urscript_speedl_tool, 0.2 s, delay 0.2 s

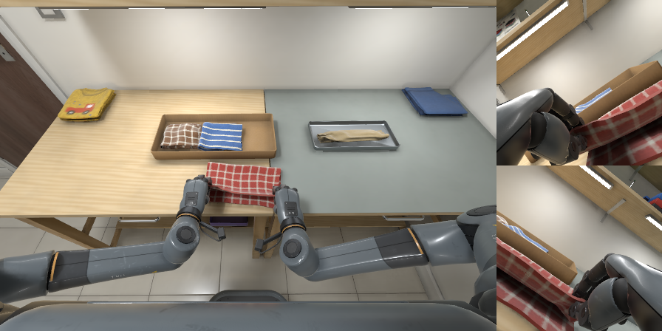R 92 607 314, -6 81 59, 4 -59 81, 0, tips 18 41 122, 24 56 124, 6 50 125, -14 43 56. L -133 603 341, 5 81 59, 4 59 -81, 0, tips 17 -45 121, 25 -58 125, 6 -54 123, -14 -43 56. Base. Head 0 54. Camera 652, 0 81 58, 100 0 0

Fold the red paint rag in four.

speedl(in_tool([0.001, -0.050, 0.020, -0.09, 0.01, -0.01]), a=5) # right
rq_move(255) # right
set_thumb([0.000, 0.000, 0.000]) # right
set_index([0.000, 0.000, 0.000]) # right
set_middle([0.000, 0.000, 0.000]) # right
set_ring([0.000, 0.000, 0.000]) # right
speedl(in_tool([-0.003, 0.045, 0.018, 0.07, 0.00, 0.00]), a=5) # left
rq_move(255) # left
set_thumb([0.000, 0.000, 0.000]) # left
set_index([0.000, 0.000, 0.000]) # left
set_middle([0.000, 0.000, 0.000]) # left
set_ring([0.000, 0.000, 0.000]) # left
set_base([0.000, 0.000, 0.00])
set_head([0.00, 0.00])
